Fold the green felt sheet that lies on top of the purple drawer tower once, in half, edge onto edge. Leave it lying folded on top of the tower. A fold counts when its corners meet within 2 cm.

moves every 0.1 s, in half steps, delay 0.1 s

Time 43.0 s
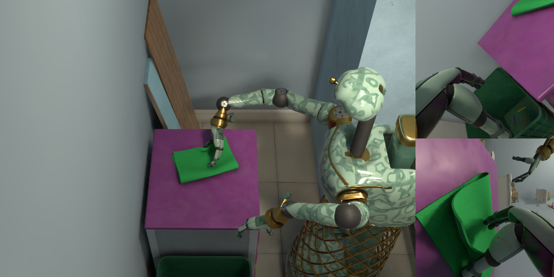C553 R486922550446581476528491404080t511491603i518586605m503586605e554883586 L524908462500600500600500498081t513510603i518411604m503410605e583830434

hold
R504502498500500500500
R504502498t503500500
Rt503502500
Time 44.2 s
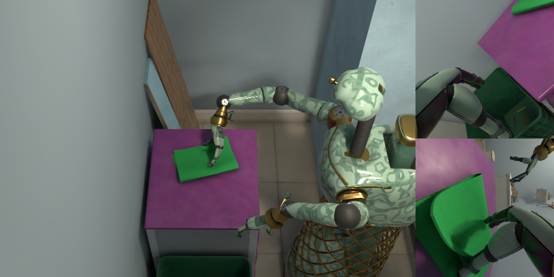C553 R486915551445581478525491403080t515490603i518588605m503589605e557878590 L524908462500600500600500498081t513510603i518411604m503410605e583830433

R522434547496524500500
R525446557496526500500
R528456564496522500500
R532468569496520500500
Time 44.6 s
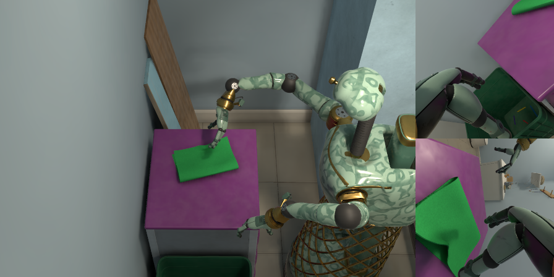C553 R490901562442580486507488401080t513490603i518588605m503590605e566872599 L525908462500600500600500498081t513510603i518411604m503410605e583830433

R536476572498518501500
R531482565500512500500
R525488550499508498500
R516494528499506498500
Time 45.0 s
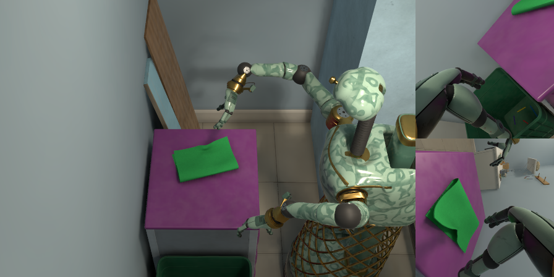C553 R497896578440580492495486401080t513490603i518588605m503589605e575872605 L525908462500600500600500498081t513510603i518411604m503410605e583830433

R507498508
hold
hold
hold
hold
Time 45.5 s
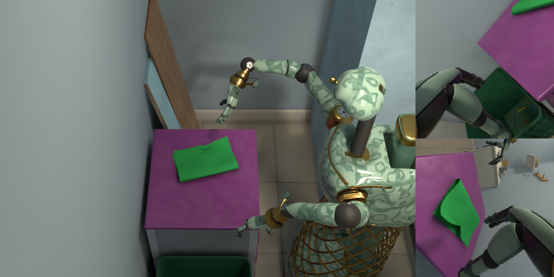C553 R498895580441580493493486401080t513490603i518588605m503590605e576872606 L524908462500600500600500498081t513510603i518411604m503410605e583830433

R500500500
R499500498
hold
hold
hold
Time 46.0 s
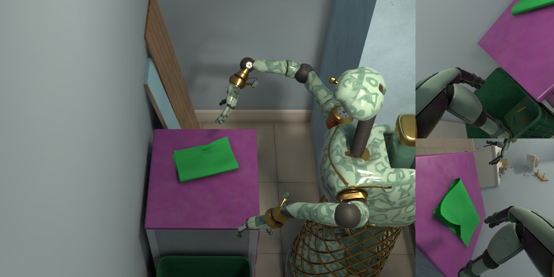C553 R498896580441580493493486401080t513490603i518588605m503590605e576872605 L524908462500600499600500498081t513510603i518411604m503410605e583830433

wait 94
Re497490497
Re498480496
Re500478496
Re498478494
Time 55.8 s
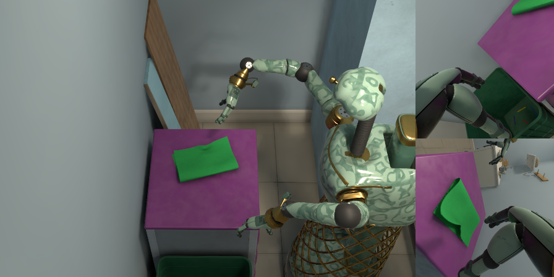C553 R498896580441580493493486401080t513490603i518588605m503590605e576868605 L524908462500600500600500498081t513510603i518411604m503410605e583830434

Re498480494
Re495478493
Re499476492
Re498474490
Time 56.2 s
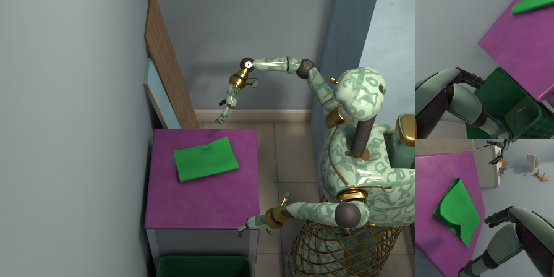C553 R498896580441580493493486401080t513490603i518588605m503589605e577863604 L524908462500600499600500498081t513510603i518411604m503410605e583830434

Re495474489
Re495474487
R506500498496504502500t500513502i500492501m500493500e501482493
R509502496490514502500t500517502i500488501m500488500
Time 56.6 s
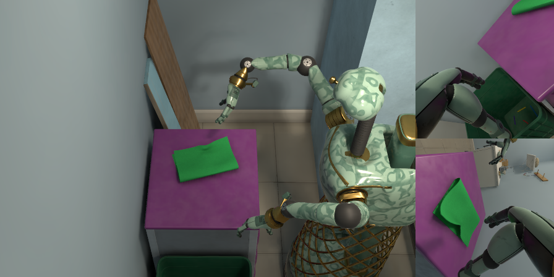C553 R498896580441580493493486401080t513490603i518588605m503589605e577858603 L524908462500600500600500498081t513510603i518411604m503410605e583830434

R510504494484522502500m500488500
R512504493480526504500t500511500m500488500
R514506492478528505500t500510500i500494499m500488500
R516506491478528505500t500512500i500491500m500488500
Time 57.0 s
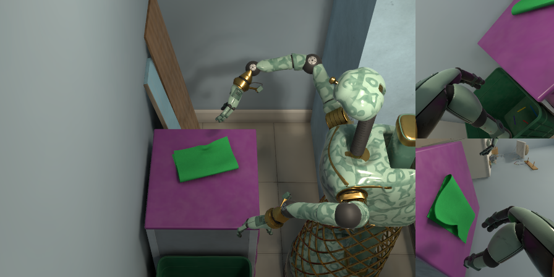C553 R499897580437578493476472407055t513507605i518575606m503574605e585861607 L524908462500600499600500498081t513510603i518411604m503410605e583830434

R514506492478526505500t500511500i500490500m500488500
R515508494477526503500t500503500i500489500m500495500
R515510494477528503500t500503500i500495500m500495500
R514510492478528505500t500502500i500494500m500496500
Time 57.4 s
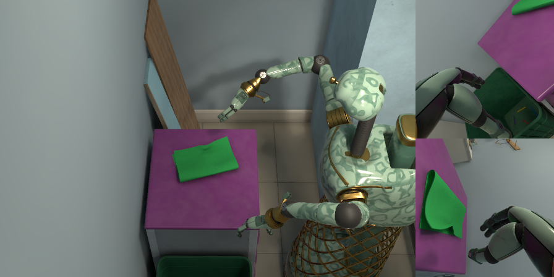C553 R502898578434575493458456420033t513517605i518563606m503563605e592867610 L524908462500600500600500498081t513510603i518411604m503410605e583830434

R514510492478528505500t500505499i500497499m500497499
R514514492477528503500t500502500i500497500m500498500
R511518495481528501500t500501500e509500501
R510512498488520503500i500499500e496470495
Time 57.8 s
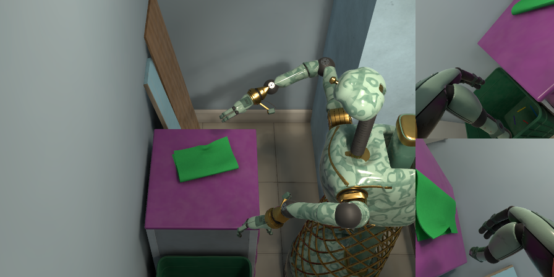C553 R504902577431572496444443440026t513520605i518559605m503559605e596870611 L524908462500600500600500498081t513510603i518411604m503410605e583830434

R512502493489510505500e493460492
R511504491488508503500e488470492
R507506495490510502500e489480494
R507512495487514501500
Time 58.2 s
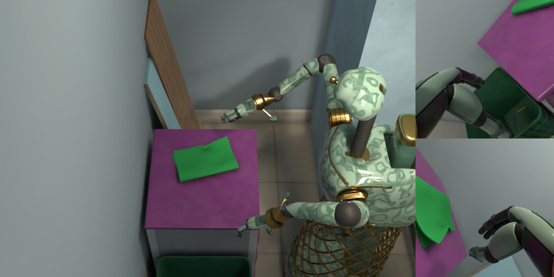C553 R505903576429570497440437451026t513520605i518558605m503559605e594862610 L524908462500600499600500498081t513510603i518411604m503410605e582830434

R510518494482522503500
R510522494480526504500
R510526494479528502500
R512528493477528503500
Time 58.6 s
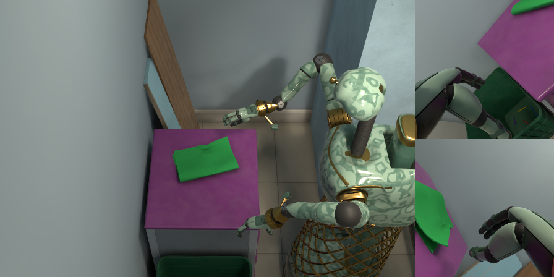C553 R506908575427568500435430471026t513520605i518558605m503559605e590864609 L524908462500600499600500498081t513510603i518411604m503410605e583830434

R512528493478528505500
R511526495480526504500
R509526494482524503500
R498524490486518502500
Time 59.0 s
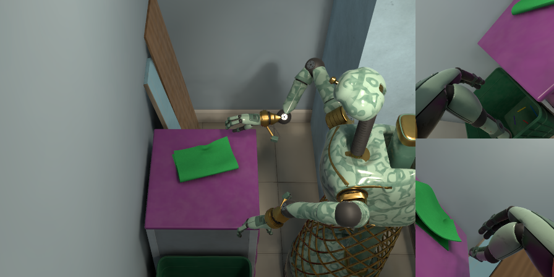C553 R508914575426567504433426498026t513520605i518558605m503559605e582869608 L524908462500600499600500498081t513510603i518411604m503410605e583830434

R481522484494508500500
R470516480
R469508476
R476502478
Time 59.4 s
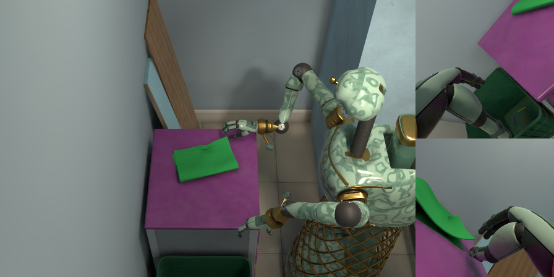C553 R503918571426567505434425505026t513520605i518558605m503559605e570869602 L524908462500600499600500498081t513510603i518411604m503410605e583830434

R488498481
R498498486
R501498493
hold
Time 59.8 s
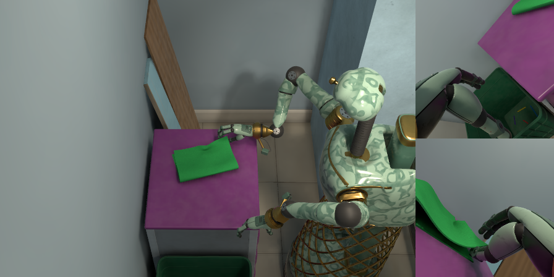C553 R501919567426567505434425505026t513520605i518558605m503559605e567869599 L524908462500600500600500498081t513510603i518411604m503410605e583830434

hold
hold
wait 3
R503500501
hold
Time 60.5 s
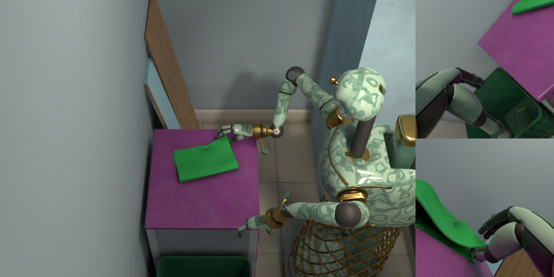C553 R500918568426567505434425505026t513520605i518558605m503559605e567869600 L524908462500600500600500498081t513510603i518411604m503410605e583830434

hold
hold
R505498491t500503500i500499500m500499500
R509498485t500508498i500496499m500497499
R510498487t500506500i500495500m500494500
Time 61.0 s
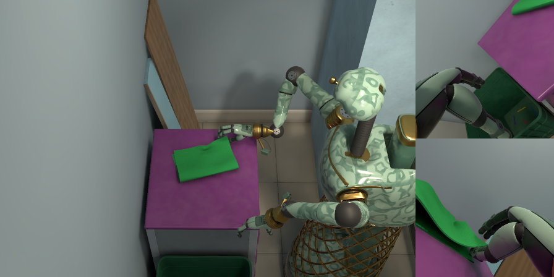C553 R501918567426567505434425505024t513521605i517558605m503558605e567869599 L524908462500600500600500498081t513510603i518411604m503410605e583830434

R507498491t500505500
R504500494i500497500m500495500
R503498497497500499500t500504500i500495500m500495500
R502494499483500500500t500505500m500495500
